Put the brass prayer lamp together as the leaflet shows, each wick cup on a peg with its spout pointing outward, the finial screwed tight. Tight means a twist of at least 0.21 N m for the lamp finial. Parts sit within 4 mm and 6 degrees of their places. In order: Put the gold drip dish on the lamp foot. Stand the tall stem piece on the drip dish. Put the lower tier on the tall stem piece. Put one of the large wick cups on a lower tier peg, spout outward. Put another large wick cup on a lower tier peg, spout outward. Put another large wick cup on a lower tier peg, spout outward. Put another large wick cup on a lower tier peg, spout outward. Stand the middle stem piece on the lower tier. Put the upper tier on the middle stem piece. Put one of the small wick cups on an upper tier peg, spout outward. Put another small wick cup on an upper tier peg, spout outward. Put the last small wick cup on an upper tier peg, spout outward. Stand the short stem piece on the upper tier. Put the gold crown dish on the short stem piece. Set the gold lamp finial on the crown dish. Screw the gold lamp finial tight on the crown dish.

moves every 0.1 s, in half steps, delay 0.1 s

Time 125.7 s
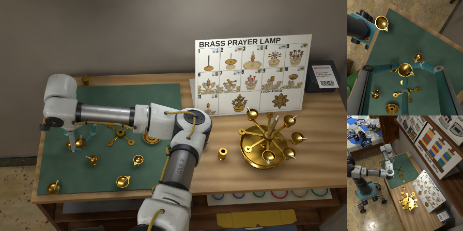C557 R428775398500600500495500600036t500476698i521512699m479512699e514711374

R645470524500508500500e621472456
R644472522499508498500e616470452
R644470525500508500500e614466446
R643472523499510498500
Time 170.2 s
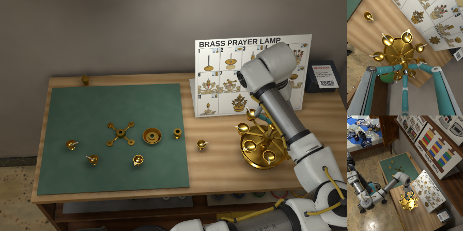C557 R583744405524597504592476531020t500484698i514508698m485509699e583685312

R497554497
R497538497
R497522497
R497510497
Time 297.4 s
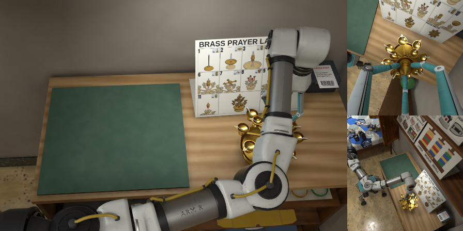C557 R584732406500600500600500507038t500475699i522513699m478513699e547684324

R497498497500356500500t500500501
R497496497500356500500
R497496497500356500500
R497496497500356500500
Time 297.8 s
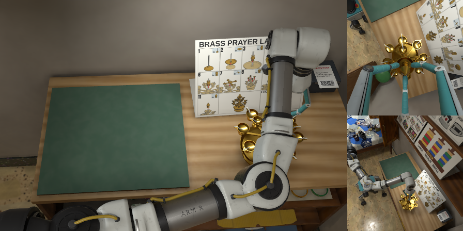C557 R584733405500600500566500575038t500474700i522513699m478513699e547684323

R497496497500356500500
R497496497500356500500
R496498498500356500500
R496498498500356500500
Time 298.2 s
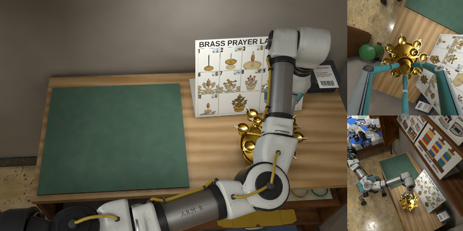C557 R584732405500600500494500600038t500474700i522513699m478513699e547684323

R496496498500356500500e498496507
R497496497499356498500
R496496495500356500500
R496496495500356500500
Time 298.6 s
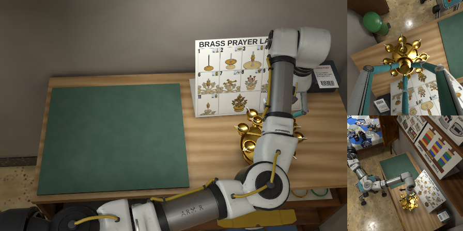C557 R584732406500600500425500566038t500474700i522513699m478513699e547683323

R497496497500356500500
R497496497500356500500
R497496497500356500500
R496498498500356500500
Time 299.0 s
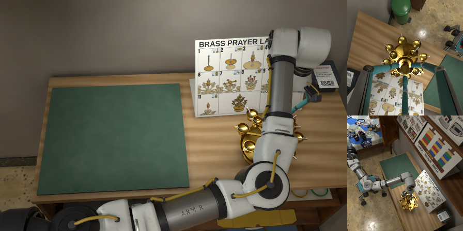C557 R584732405500600500400500494038t500474700i522513699m478513699e547683323

R497498497502356499500
R497498497502364499500
R497496497500400500500
R497496497500442500500
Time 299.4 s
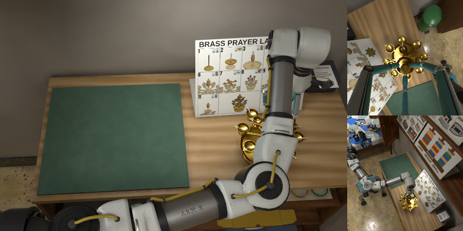C557 R584733405500600500432500426038t500474700i522513699m478513699e547684323

R496496498
Rt500503500i498499501m502499501
Rt500506500i496498501m504498501
Ri496498500m504498500
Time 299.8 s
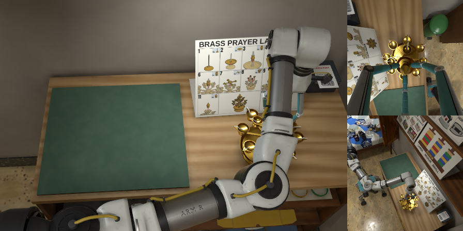C557 R584732406500600500446500416036t500476700i522512700m479512700e547684323

Rt500505500i495497500m505497500
Rt500504499i495497498m505497498
Rt500509497i488493496m511493496
Rt500515495i482489493m518490493
R496498495
R496498495500508500500t500515495i481489493m518489493
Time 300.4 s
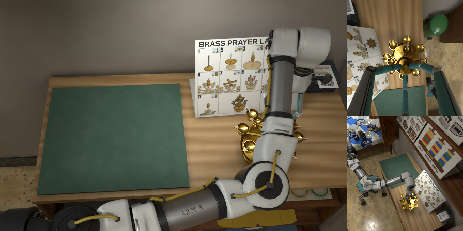C557 R584733406500600500445500416025t500481699i517510699m484509699e547684323

R496498495500544500500i481488492m518489493e499496506
R497498497500588500500
R497498497500622500500t500517494i479488491m519488492
R497498497502640499500m520488492
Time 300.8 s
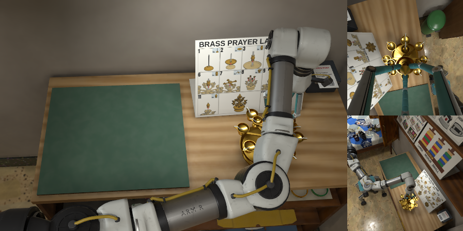C557 R584733405500600500431500427024t500481699i517509699m485509699e547683323

R496498495500644500500m520487492
R496498495500646500500
R497498497500648500500
R496498498500648500500
